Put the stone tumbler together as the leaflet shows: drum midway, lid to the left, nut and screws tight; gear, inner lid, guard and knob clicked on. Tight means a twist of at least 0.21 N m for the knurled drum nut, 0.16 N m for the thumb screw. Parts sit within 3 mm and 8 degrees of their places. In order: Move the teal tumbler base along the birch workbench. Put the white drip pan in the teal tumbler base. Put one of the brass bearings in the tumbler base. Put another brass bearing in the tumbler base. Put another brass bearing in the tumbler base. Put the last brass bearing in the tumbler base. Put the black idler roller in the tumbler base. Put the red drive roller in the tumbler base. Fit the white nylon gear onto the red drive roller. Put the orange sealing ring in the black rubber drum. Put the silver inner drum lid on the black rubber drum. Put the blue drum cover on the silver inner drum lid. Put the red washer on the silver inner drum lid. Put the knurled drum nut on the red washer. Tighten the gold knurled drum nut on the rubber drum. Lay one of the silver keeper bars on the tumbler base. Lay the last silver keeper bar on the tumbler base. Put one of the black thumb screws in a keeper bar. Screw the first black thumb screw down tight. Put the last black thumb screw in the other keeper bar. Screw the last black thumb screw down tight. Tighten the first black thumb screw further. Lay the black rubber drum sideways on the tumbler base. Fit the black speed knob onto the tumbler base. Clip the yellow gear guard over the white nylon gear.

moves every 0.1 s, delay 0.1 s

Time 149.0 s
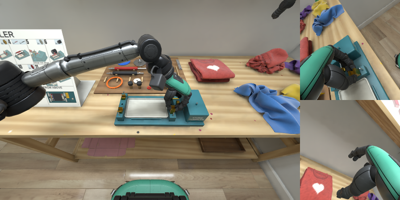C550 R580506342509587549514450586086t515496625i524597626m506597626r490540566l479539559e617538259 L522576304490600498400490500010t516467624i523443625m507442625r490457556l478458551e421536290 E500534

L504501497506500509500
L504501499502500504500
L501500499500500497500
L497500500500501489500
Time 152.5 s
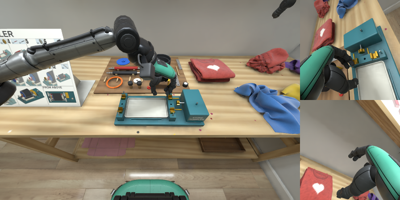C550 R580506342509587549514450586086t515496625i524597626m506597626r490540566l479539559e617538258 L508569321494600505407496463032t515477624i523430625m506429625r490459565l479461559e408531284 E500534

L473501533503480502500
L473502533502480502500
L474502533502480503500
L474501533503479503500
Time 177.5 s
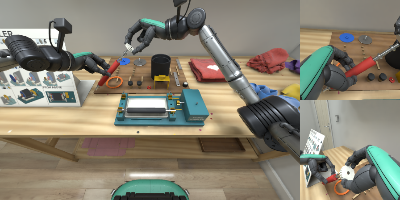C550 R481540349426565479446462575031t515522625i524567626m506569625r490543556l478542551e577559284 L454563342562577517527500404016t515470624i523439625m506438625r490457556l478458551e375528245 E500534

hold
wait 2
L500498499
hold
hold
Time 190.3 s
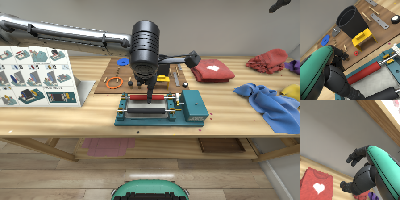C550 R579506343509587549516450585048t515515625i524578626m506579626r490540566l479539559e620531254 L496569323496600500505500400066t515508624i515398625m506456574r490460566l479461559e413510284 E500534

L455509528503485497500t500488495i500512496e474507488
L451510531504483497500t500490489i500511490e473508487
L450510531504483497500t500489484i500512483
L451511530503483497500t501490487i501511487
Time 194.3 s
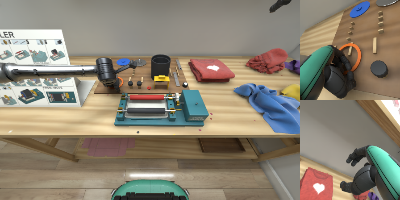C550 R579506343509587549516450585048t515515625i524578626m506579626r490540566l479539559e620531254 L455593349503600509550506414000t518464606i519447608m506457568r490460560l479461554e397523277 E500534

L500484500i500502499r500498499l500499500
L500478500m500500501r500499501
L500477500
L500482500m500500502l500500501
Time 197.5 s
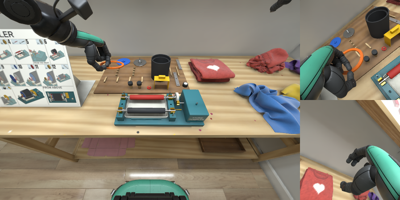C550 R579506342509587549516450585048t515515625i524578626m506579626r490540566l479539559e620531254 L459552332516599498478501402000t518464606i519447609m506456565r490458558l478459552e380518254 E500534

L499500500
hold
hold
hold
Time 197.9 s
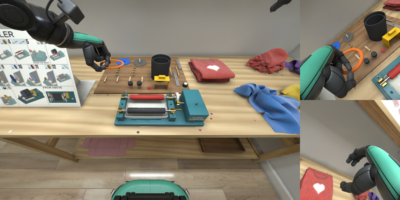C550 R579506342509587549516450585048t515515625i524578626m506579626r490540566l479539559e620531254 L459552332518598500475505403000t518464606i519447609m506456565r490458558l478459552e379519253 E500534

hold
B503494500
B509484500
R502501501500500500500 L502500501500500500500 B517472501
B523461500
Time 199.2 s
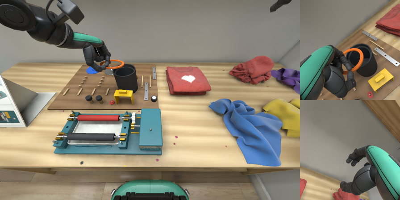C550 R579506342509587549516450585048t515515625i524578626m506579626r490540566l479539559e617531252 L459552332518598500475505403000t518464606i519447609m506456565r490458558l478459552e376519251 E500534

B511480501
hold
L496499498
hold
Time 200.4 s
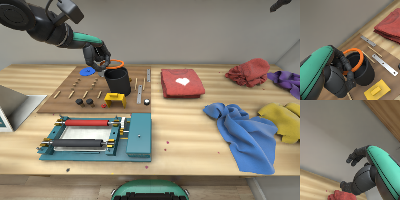C550 R579506342509587549515450585048t515515625i524578626m506579626r490540566l479539559e620531254 L459552332518598500475505403000t518464606i519447609m506456565r490458558l478459552e379519253 E500534

L500512500
L499516501
L499516501
L500515500
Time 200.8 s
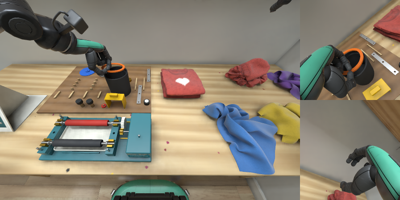C550 R579506342509587549515450585048t515515625i524578626m506579626r490540566l479539559e620531254 L459557332518598500475505403000t518464606i519447609m506456565r490458558l478459552e379520253 E500534

L500513500500501501500
L500509501
L501507502
L501505503
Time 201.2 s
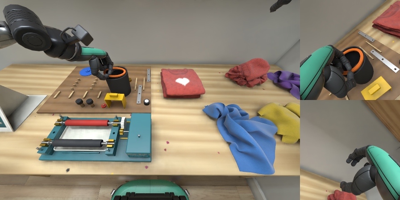C550 R579506342509587549515450585048t515515625i524578626m506579626r490540566l479539559e620531254 L459562332517599500474505404000t518464606i519447609m506456565r490458558l478459552e379522253 E500534

L501505503501499499500
L501504502502499499500
L501504501503500499500
hold
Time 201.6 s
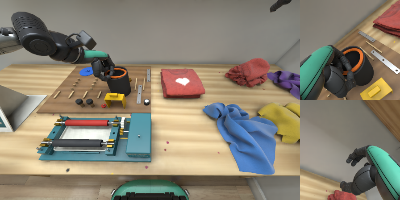C550 R579506342509587549515450585048t515515625i524578626m506579626r490540566l479539559e620531254 L459564333518598502475507404000t518464606i519447609m506456565r490458558l478459552e379523253 E500534

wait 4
L500500500t500498499i500502499
L500501500t500501500i500501500
Li500499500
Lt500502500i500498500
Lt500503500i500497500
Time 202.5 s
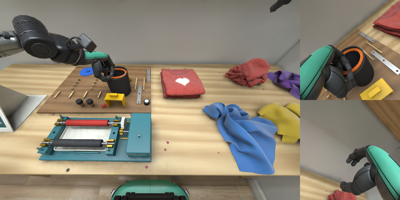C550 R579506342509587549515450585048t515515625i524578626m506579626r490540566l479539559e620531254 L459565334518598503474508404000t518464606i519447609m506456565r490458558l478459552e379523253 E500534

L500500500t500504501i499496500
L500496500t500508503i499492500m500501503r500501502l500501502
L500490500t500509503i499493499m500501506r500501505l501502503
L499479502t500505500m500500506l501501505
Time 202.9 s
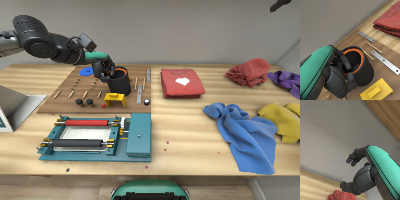C550 R579506342509587549515450585048t515515625i524578626m506579626r490540566l479539559e620531254 L460564334518598503474508404007t518470607i518440608m506457567r490459559l478460554e379522253 E500534

L497472506t500499499m500499505r500500503
L489476519500500502500t500496499m500500502r500500502l500500503e505489508
L481487532499500504500i500501500m500500502r500500502e508490512
L473495541499500505500m500500502l500500502
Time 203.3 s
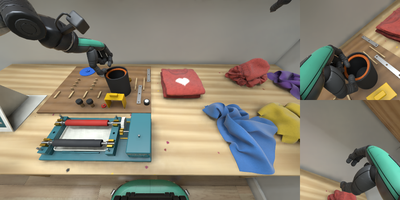C550 R579506342509587549515450585048t515515625i524578626m506579626r490540566l479539559e620531254 L457555339517599503474507404009t518470607i518437608m506457572r490459564l479461558e381519256 E500534

L469499543499500506500t500499500r500501502
L466501541499500507500
L466504540500500507500
L471514539500500505500
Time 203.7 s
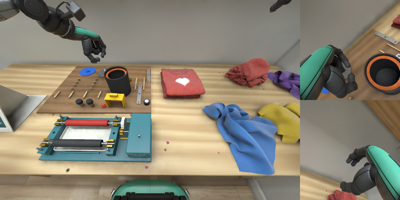C550 R579506342509587549515450585048t515515625i524578626m506579626r490540566l479539559e620531254 L444555356508600501474503404007t518469607i518437608m506457574r490460566l479461560e386518263 E500534

L478525540500499504500e516504521
L483533540500499504500e519505523
L485534540
L487536535501500503500
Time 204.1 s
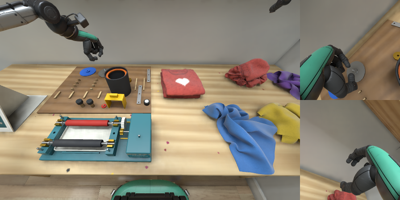C550 R579506343509587549515450585048t515515625i524578626m506579626r490540566l479539559e620531254 L435563370503600500474501403007t518469607i518437608m506457574r490460566l479461560e391520270 E500534

L489534530501500503500
L494527518
L497519507
L499510501
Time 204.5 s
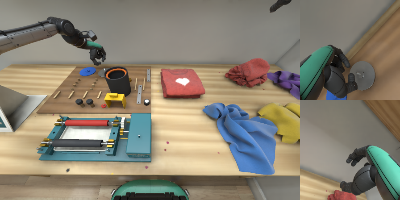C550 R579506342509587549515450585048t515515625i524578626m506579626r490540566l479539559e620531253 L431577382500600499474499404007t518469607i518437608m506457574r490460566l479461560e399525278 E500534

hold
hold
hold
L500504500
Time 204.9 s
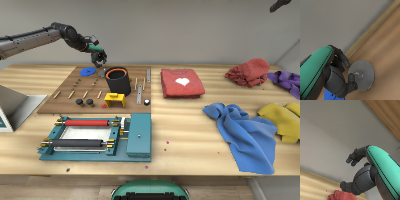C550 R579506343509587549515450585048t515515625i524578626m506579626r490540566l479539559e620531254 L431579382500600500474500403007t518469607i518437608m506457574r490460566l479461560e399527278 E500534

L500509501
L500516501
L500518501
L500519500
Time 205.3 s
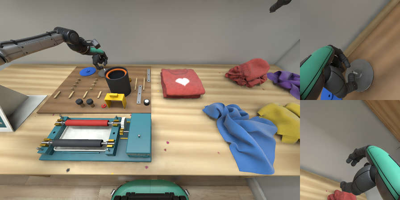C550 R579506342509587549515450585048t515515625i524578626m506579626r490540566l479539559e620531254 L431585383500600500474500403007t518469607i518437608m506457574r490460566l479461560e399529279 E500534

L500515500
L500511499
L500506500t500498500i500503500
L500503500t500496500i501505500
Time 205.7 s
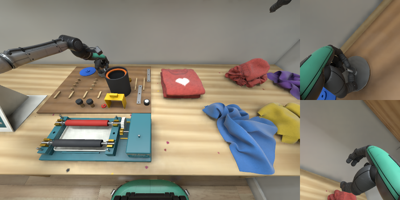C550 R579506342509587549515450585048t515515625i524578626m506579626r490540566l479539559e620531254 L431589383500600500474500403007t518469607i518437608m506457574r490460566l479461560e399531279 E500534

L500502500t500496500i501505500
L500501499t500497500i501505500
Lt500498500i500505500e500496500
Lt500498500i500505500
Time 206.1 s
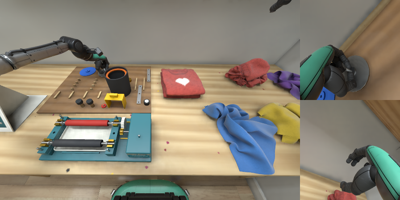C550 R579506342509587549515450585048t515515625i524578626m506579626r490540566l479539559e620531254 L431591382500600500474500403000t518464607i519444608m506457574r490460566l479461560e399531279 E500534

Lt500498500i500500499
Lt500501499i500501499
L500499500t500499498i501503498r500500499l500500499
L500498500t500497497i501506498m500500497r500500497l500500497
L500496500t501495497i501506497l501500497
L500491500m500500497r500500497
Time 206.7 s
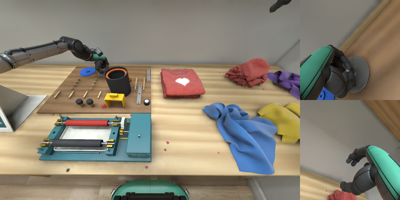C550 R579506343509587549515450585048t515515625i524578626m506579626r490540566l479539559e620531254 L430590382500600500474500403000t518464606i519447607m506457573r490460565l479461559e399530279 E500534

L500487500t501494497i501506497m500500497r500500497l501499498
L500481499m500500497l500500498
L500477499m500500497r500500497l500500498
L500478500m500500497r500500497l500500498
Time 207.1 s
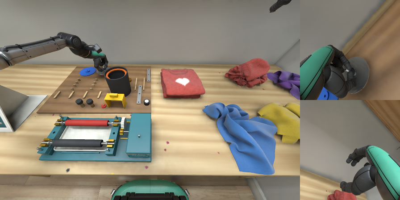C550 R579506342509587549515450585048t515515625i524578626m506579626r490540566l479539559e620531254 L431586383500600500474500403000t518464606i519447608m506456569r491460561l479460555e399529279 E500534

L501483500
L501491499m500500497r499499498l500499498
hold
L499499500
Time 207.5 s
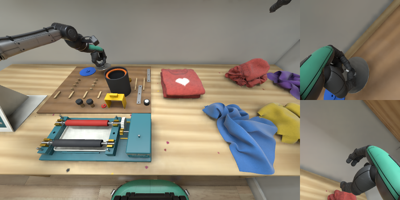C550 R579506343509587549515450585048t515515625i524578626m506579626r490540566l479539559e620531254 L431579383500600500474500403000t518464606i519448608m507456566r490460558l479460553e399527278 E500534

Lm500499498r500499499l500499499
hold
L502495497
L505486492t500494498r500499499l500500499
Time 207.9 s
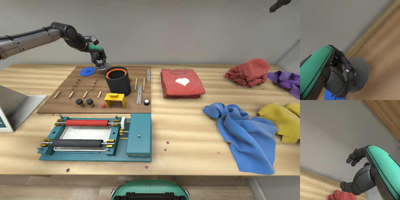C550 R579506343509587549515450585048t515515625i524578626m506579626r490540566l479539559e620531254 L431579383500600500474500403000t518464606i519448608m507455563r490459557l478458552e399526278 E500534

L509474485
L512464479501500500500e487483486
L515457475e487479484
L516455474501500500500
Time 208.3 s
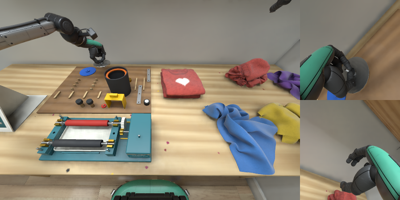C550 R579506343509587549515450585048t515515625i524578626m506579626r490540566l479539559e620531254 L434570378500600501474501403000t517463606i519447608m507455563r490458556l478458551e395523275 E500534

L519460472501500500500
L523469470501500500500
L529481467502500500500
L534491465502500500500
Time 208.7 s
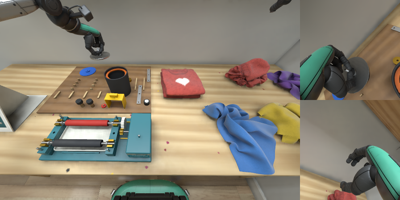C550 R579506342509587549515450585048t515515625i524578626m506579626r490540566l479539559e620531254 L443554365500600504474504403000t517463606i519447608m507455563r490458556l478458551e390516268 E500534

L536498462502500500500e494495490
L536499460502500500500e495493491
L531503463502500500500
L524509470502500499500
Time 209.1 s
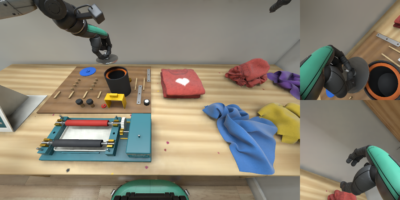C550 R579506343509587549515450585048t515515625i524578626m506579626r490540566l479539559e620531254 L455553352500600507474507404000t517463606i519447608m507455563r490458556l478458551e388514265 E500534

L515513482
L507515492
L502512498
hold
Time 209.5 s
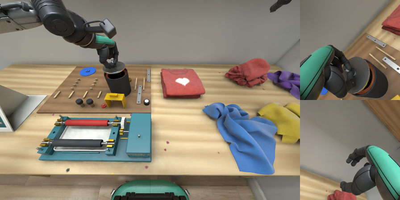C550 R579506342509587549515450585048t515515625i524578626m506579626r490540566l479539559e620531254 L463557343501600509474509404000t517463606i519447608m507455563r490458556l478458551e387515264 E500534

hold
hold
L499502500501501501500
L500504500502501502500
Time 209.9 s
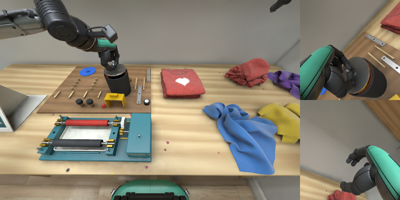C550 R579506342509587549515450585048t515515625i524578626m506579626r490540566l479539559e620531254 L462559343500600509474509404000t517463606i519447608m507455563r490458556l478458551e387516264 E500534

L501506500502500502500
L502506500502500501500
L501505500
L499503500
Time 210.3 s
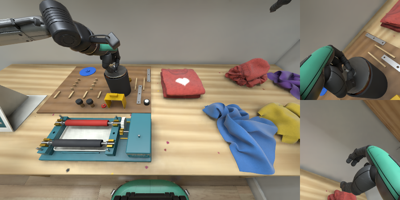C550 R579506342509587549515450585048t515515625i524578626m506579626r490540566l479539559e620531254 L463562343498599512473511404000t517463606i519447608m507455563r490458556l478458551e387517264 E500534

L498501501
L497501500
L498501499
L499500497
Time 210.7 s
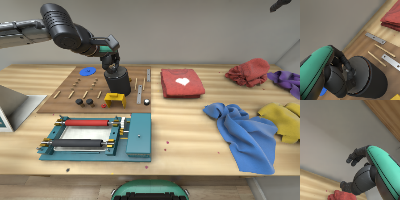C550 R579506342509587549515450585048t515515625i524578626m506579626r490540566l479539559e620531254 L462562343499599512473511404000t517463606i519447608m507455563r490458556l478458551e386517264 E500534

L501500498
L502500499
L502501500
L500501501t502495498i501506496r500499500
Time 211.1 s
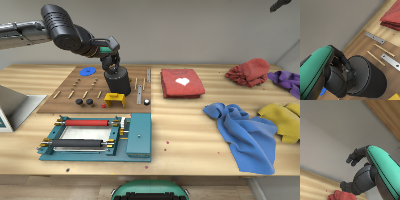C550 R579506342509587549515450585048t515515625i524578626m506579626r490540566l479539559e620531254 L462563343498599512473511404000t517463606i519447608m507455563r490458556l478458551e386517264 E500534

L500502501
L499503500
L500505499
L500506499
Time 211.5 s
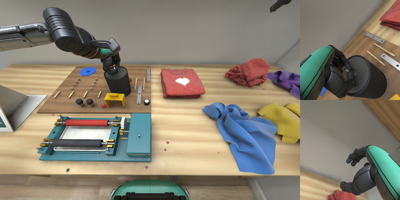C550 R579506342509587549515450585048t515515625i524578626m506579626r490540566l479539559e620531254 L462564343499599512473511404000t518464606i519448608m507455563r490457556l478458551e386518264 E500534

L500509499
L500510500
L500511500e501499501
L500512500
